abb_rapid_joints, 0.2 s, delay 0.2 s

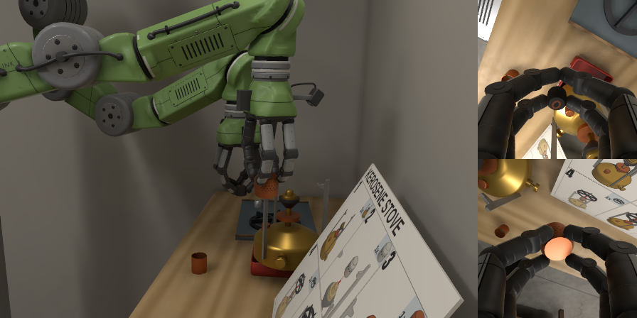R joints -6 20 73 18 124 143 -165, 602 -142 247, 0 0 -100, 42 -91 0, 10, tips 19 -11 144, 18 14 145, -18 17 146, -18 -17 146. L joints -14 7 45 66 108 161 -30, 532 86 157, 1 0 -100, 89 47 1, 0, tips 19 8 143, 18 -4 141, -18 -17 146, -18 17 146. Torso joints 804. Base. Camera 622 -833 427, -9 97 -22, 99 10 2
T_ROB_R: MoveAbsJ [-6.1,20.0,72.9,17.5,123.9,142.8,-164.7], vmax, fine, tool0;
T_ROB_R: g_MoveTo 9.7;
T_ROB_R: Set_thumb [19.1,-11.3,144.4];
T_ROB_R: Set_index [18.4,14.4,145.3];
T_ROB_R: Set_middle [-18.4,16.7,146.1];
T_ROB_R: Set_ring [-18.4,-17.1,145.5];
T_ROB_L: MoveAbsJ [-13.9,6.9,45.0,66.1,108.3,161.3,-30.1], vmax, fine, tool0;
T_ROB_L: g_MoveTo 0.0;
T_ROB_L: Set_thumb [18.5,8.4,142.7];
T_ROB_L: Set_index [18.4,-4.0,141.3];
T_ROB_L: Set_middle [-18.4,-17.1,146.1];
T_ROB_L: Set_ring [-18.4,16.6,145.9];
Set_torso [804.2];
Set_base [0.0,0.0,0.0];

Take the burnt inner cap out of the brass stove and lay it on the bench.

T_ROB_R: MoveAbsJ [-6.1,19.7,73.2,17.6,123.8,142.9,-164.7], vmax, fine, tool0;
T_ROB_R: g_MoveTo 0.0;
T_ROB_R: Set_thumb [16.1,3.1,138.2];
T_ROB_R: Set_index [23.4,-19.5,124.3];
T_ROB_R: Set_middle [-13.4,-22.3,118.6];
T_ROB_R: Set_ring [-13.4,21.0,121.5];
T_ROB_L: MoveAbsJ [-11.8,2.0,26.6,83.7,121.0,146.3,-12.4], vmax, fine, tool0;
T_ROB_L: Set_thumb [18.6,4.7,141.3];
T_ROB_L: Set_index [18.4,1.0,138.9];
T_ROB_L: Set_middle [-18.4,1.2,138.6];
T_ROB_L: Set_ring [-18.4,-1.3,138.7];
Set_base [0.1,-0.1,0.0];
